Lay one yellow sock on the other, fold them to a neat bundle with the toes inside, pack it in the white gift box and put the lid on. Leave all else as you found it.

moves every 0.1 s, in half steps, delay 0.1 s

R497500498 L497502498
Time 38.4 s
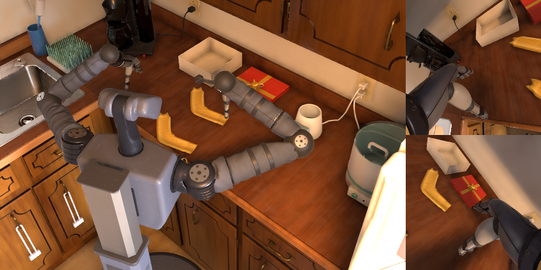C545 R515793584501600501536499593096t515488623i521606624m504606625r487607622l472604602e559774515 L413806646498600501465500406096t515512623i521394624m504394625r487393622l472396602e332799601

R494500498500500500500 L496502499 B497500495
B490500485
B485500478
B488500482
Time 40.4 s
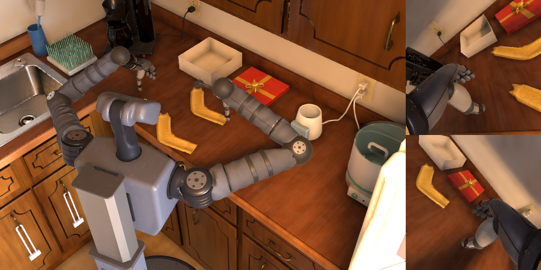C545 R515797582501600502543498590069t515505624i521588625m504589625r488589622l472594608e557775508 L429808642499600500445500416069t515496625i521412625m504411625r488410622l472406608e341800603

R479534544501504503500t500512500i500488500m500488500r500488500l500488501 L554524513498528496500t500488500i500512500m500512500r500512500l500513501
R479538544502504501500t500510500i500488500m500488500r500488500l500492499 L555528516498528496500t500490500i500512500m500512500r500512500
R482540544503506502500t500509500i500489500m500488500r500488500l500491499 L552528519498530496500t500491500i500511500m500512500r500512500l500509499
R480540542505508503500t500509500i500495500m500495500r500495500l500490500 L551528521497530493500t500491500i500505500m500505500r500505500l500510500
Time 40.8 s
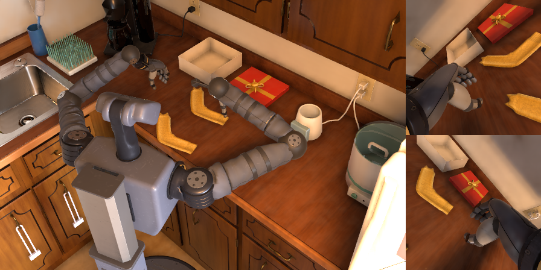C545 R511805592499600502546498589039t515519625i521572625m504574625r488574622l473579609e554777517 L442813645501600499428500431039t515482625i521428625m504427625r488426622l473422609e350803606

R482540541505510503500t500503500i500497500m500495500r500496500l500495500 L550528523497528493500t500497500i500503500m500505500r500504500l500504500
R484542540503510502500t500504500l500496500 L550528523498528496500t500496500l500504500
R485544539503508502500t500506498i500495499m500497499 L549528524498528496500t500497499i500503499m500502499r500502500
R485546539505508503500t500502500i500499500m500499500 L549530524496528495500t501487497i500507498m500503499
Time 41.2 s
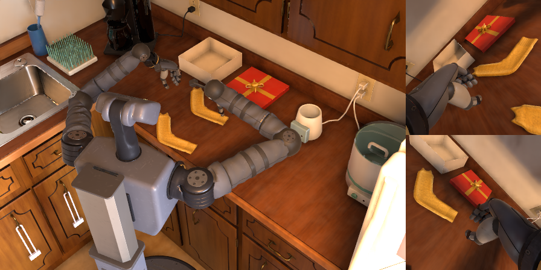C545 R508814601497600505552497585027t515526625i521567625m504567625r488568622l473571609e552781524 L454819650503600496414501448027t515475625i521433625m504433625r488432622l473429609e360806608

R485546539505510503500i500501500 L549530524496528495500t500499500i500499500m499500500
R487544537505510503500 L549528524499528494500i500497501m500499501
R486540534505508503500 L549528524499528494500
R487538533503506502500 L547528523498528496500
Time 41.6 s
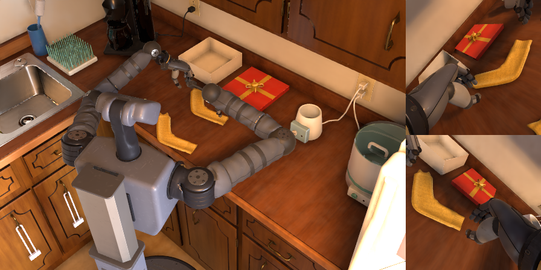C545 R506823610495599509558496581025t515527625i521567625m504567625r488568622l473570609e548787530 L466825656505600492405502468024t515472624i521433625m504433625r488432622l473431609e373807610

R488534528503506502500 L542526520498526496500
R490528522503506502500 L536522515498522496500
R491520516 L526518508499518497500
R492516512501504498500 L518512503499514497500
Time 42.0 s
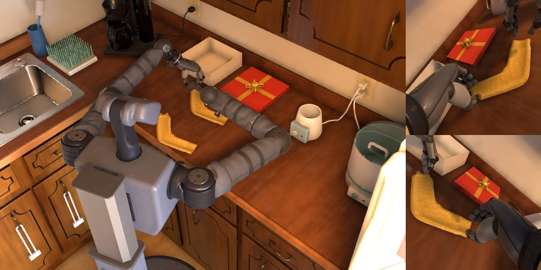C545 R504830616494599511562495579025t515527625i521567625m504567625r488568622l473570609e545791534 L476830661505599489401504486025t515473624i521433625m504433626r488432622l473431609e390804609

L507508497
R494502501500500500500
R496500499
hold
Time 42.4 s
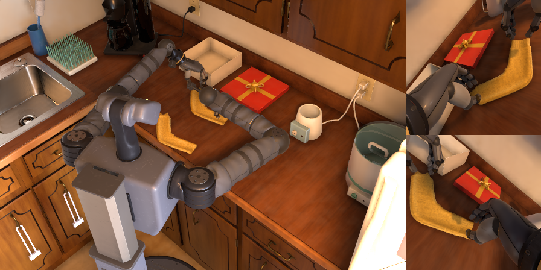C545 R504831617494599511563495578025t515527625i521567625m504567625r488568622l473570609e544792535 L478832662506599488401505491025t515473624i521433625m504433626r488432622l473431609e397801608

hold
hold
R494502498 L493502493
L491502492
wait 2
